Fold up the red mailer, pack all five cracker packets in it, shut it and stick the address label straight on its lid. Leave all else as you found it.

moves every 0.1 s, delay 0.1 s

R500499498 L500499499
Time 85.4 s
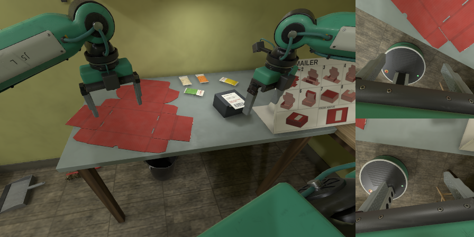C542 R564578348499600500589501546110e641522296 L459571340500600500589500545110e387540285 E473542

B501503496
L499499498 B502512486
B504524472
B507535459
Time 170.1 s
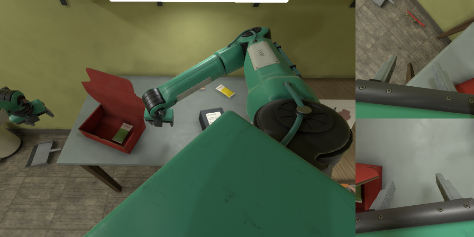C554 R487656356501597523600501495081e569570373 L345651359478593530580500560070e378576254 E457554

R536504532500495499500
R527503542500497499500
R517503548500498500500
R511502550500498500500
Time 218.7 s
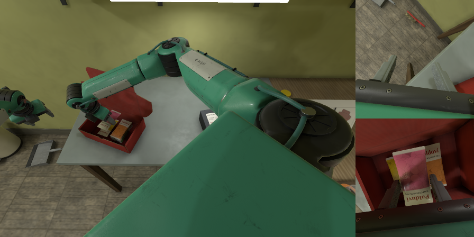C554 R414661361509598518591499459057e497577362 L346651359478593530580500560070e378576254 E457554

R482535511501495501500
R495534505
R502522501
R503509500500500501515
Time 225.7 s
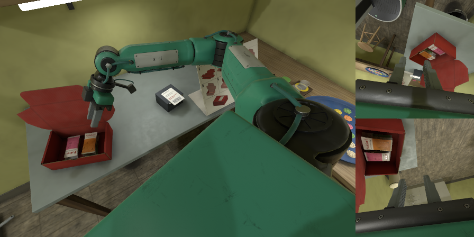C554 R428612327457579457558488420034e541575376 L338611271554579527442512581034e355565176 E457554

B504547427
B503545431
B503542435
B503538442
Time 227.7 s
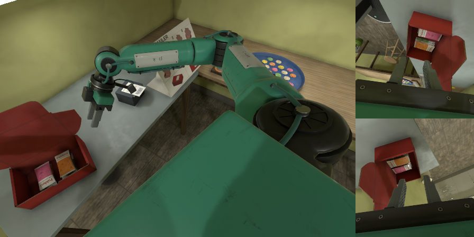C554 R428613327457579457558488420034e542575375 L338612271554579527442512581034e355566175 E457554

R501521499e499521500 L502521500e500521503
R502519499e498521500 L502518499e499521503
R502520500e499522500 L501519499e500522503
R501519500e498521500 L501519500e500521504
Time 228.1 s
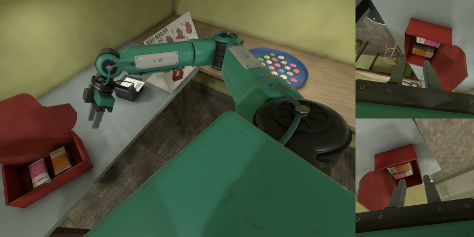C554 R428613327457579457558488420034e542575375 L338613271554579527442512581034e355566175 E457554

R501517500e498520500 L501516500e499520504
R501512500e498517500 L501511500e499517503
hold
hold
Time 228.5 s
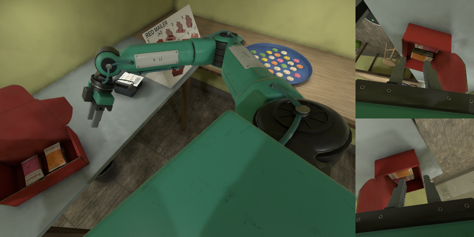C554 R428612327457579457558488420034e542575375 L338611271554579527442512581034e355565175 E457554

R502499499
hold
hold
E503499
E519499
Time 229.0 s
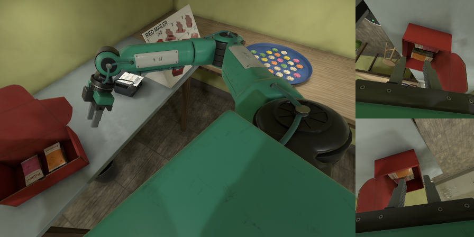C554 R428612327457579457558488420034e542575375 L338611271554579527442512581034e355565175 E457554

E547498
E580497
E610495
E631494
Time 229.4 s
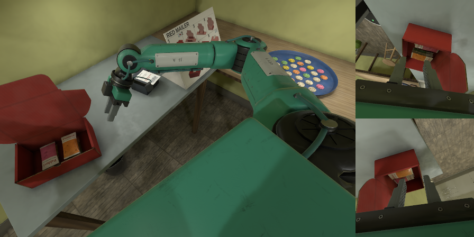C553 R451612340448579468539488409034e573575363 L351612307559579514462512592034e346566209 E470553

E639494
E635495
E617496
E588497
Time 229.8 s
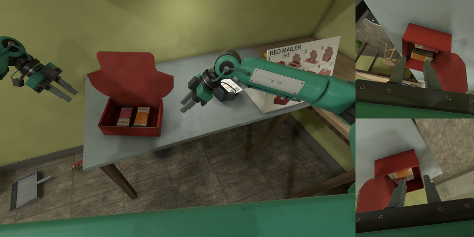C552 R521612349439579502481488403034e634576299 L418612377557579479520512597034e360566299 E504552

E552498
hold
hold
hold
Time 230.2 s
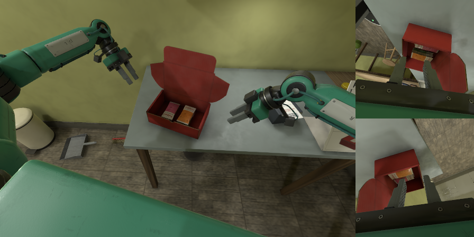C551 R548613341441579516458488410034e646576266 L455612393550579466542512590034e380566331 E517551

hold
hold
hold
R505495510 L504491509
R509490521501500500500 L508483521501500500500
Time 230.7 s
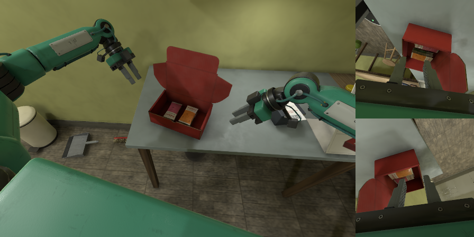C551 R549612343441579517458488410034e646576266 L456611395550579466542512590034e382566333 E518551

R513486531 L513477532502500499500
R516484538502499499500 L515474539502499499500
R517483540 L519477541502499500500
R516483541502500499500 L522482539503499500500
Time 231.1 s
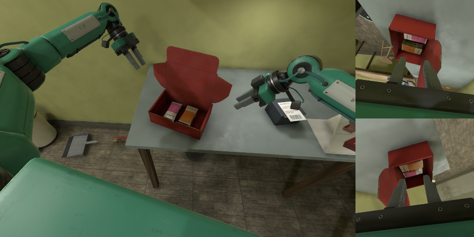C551 R556605359442580518459490409034e641573273 L463601411552579468542509590034e398562343 E518551

R514485542502500499500 L522495529
R512487542502500499500 L519505518
R506494534 L511506508
R500500524
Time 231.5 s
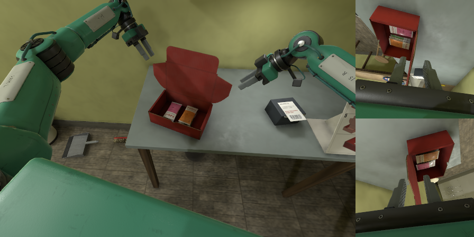C552 R560601377442580519459492409034e633570283 L470601421552580469541508591034e412561348 E518551

R499501512
R500500502 L500499497501500499500
R501500498501500500500
R501500498501500500500
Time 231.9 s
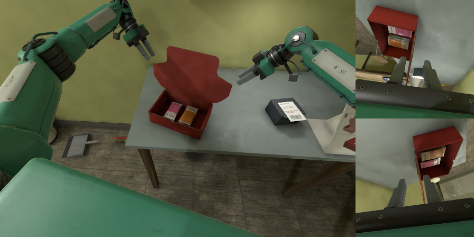C552 R560602381443580519459492409034e631570286 L470601421553580470542507591034e412561348 E518551

R500499499
hold
R493506501500500500503 L505506495500500500503
R482519504 L514519489
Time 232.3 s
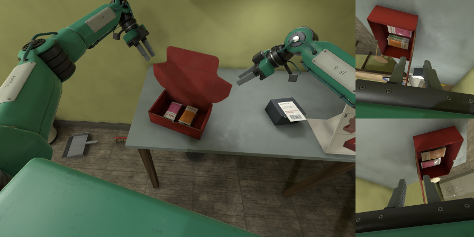C551 R559603381443580520459493409037e630571286 L471602421553580470542507591037e412562348 E518551

R476526506500500500489 L518526486500499500489
R480524505 L516524488
R487517503501500500489 L511516492500500500479
R495507500 L506507495
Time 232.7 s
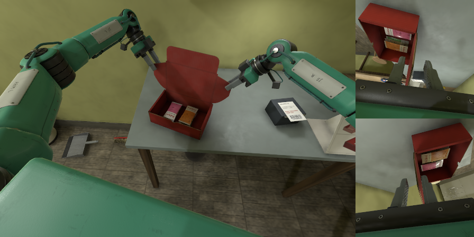C552 R550613383443580520459493409016e626576289 L478613416553580470541507591037e410568347 E518551

R499502499 L503501496
R500500499500500500500
hold
L500499499
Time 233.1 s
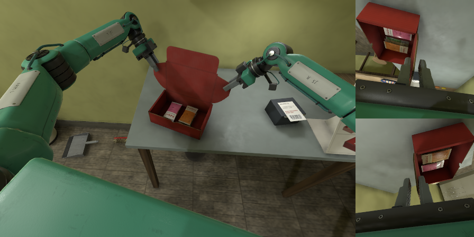C552 R550614384443580520459493409016e625576290 L478613416553580470541507591016e410568347 E518551

R501499498500500500484 L501499499500500500484
hold
hold
R500499499
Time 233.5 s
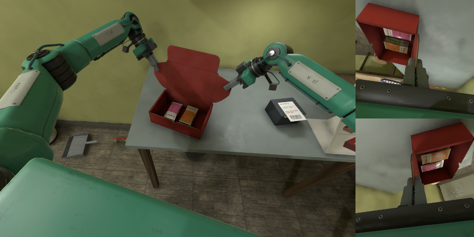C552 R550614384443580519459492409002e625576290 L478614416553579470541507591002e410568347 E518551

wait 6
R499499497501508499508 L500498495501493501508
R498498494501516498500e511493492 L499498492501485501500
R496498492501518498500 L498498490501482501500e471498488
R496499493501518498500 L499498491501482501500
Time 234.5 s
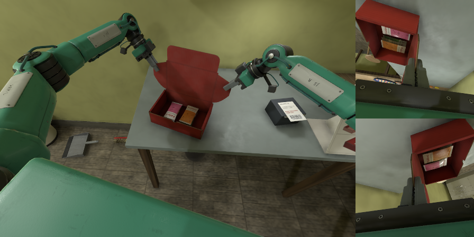C552 R549613382447580528445494416003e629574287 L478613414556580479527506596002e399568343 E518551

R496499494501518499500 L500498492501482501500
R496499494500518499500 L500499492501482501500
R495498495500518499500 L500499492500483501500
R495498495500518498500 L501499492500482501500
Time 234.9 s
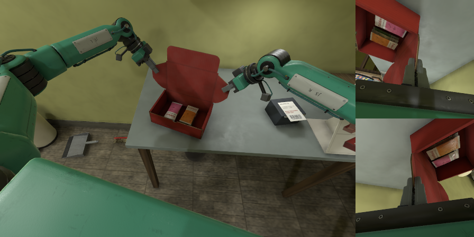C552 R547613380458581541425495434003e631571286 L477613411559581497499505600003e389567337 E518551

R495499495501518498500 L501498491501482501500
R494499495501518498500 L502498491501483501500
R494498495500517499500 L502499492500483501500
R494499496500517499500 L503499492500482501500
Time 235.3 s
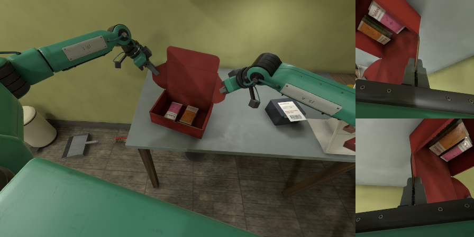C551 R544613378473581551410496457003e629570288 L478613408556581514472503596003e382565332 E518551

R494499497501518498500 L503499492501482501500
R494499497501518498500e487498512 L503499492501483501500
R494498498501518499500 L504499492500483501500
R494498498501518499500 L504499492500483500500
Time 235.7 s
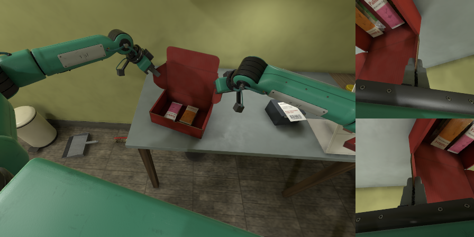C551 R541613377488581557401497484003e624569293 L479613405550582530447501585003e379563330 E518551

R494499498501518498500 L505500493500483500500e503494503
R494499499500517498500 L505500493500483501500e506497505
R494499499500517499500 L506499493501482501500e506500505
R494499499501518499500 L506500493501482500500e509501507
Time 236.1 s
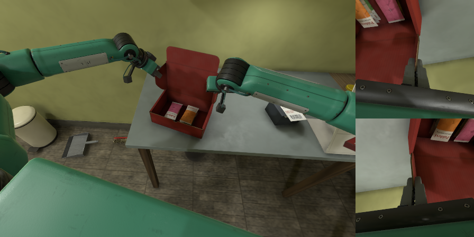C551 R538613377505581558401499511003e615570299 L481613403539582543426501567003e380562331 E518551

R494499499500518499500 L506500494500483500500
R493500499500517499500 L506500493500483500500
R489506491500517500500 L502505485500483500500
R485513480501516501500 L497513475499484499500
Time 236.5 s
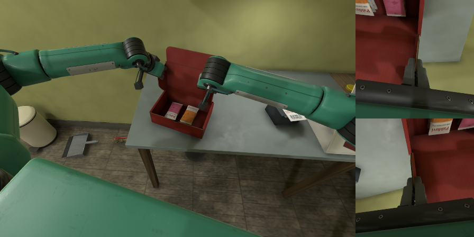C552 R535614376522581555407499538003e605572304 L483613400526581553410500544003e383562334 E518551

R484522473505509500508 L491524470502491496508
R485531470509501497500e493509501 L488533469507498494500
R488539473511497494500e493495504 L488541472510502494500
R492540479510496493500e488487508 L490542478510504495500
